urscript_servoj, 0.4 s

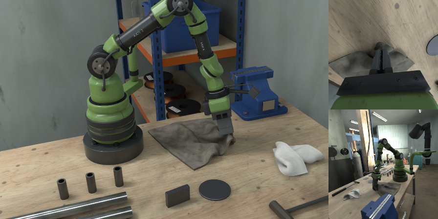R joints -28 50 114 -73 12 73, 306 130 66, 27 -5 -96, 34 -93 14, 4. Camera 611 -764 602, -44 78 -45, 88 47 -5
servoj([-0.4925, 0.8708, 1.9870, -1.2762, 0.2073, 1.2678])
rq_move(245)

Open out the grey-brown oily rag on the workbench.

servoj([-0.5276, 0.8653, 2.0438, -2.2088, 0.4646, 2.2246])
rq_move(248)
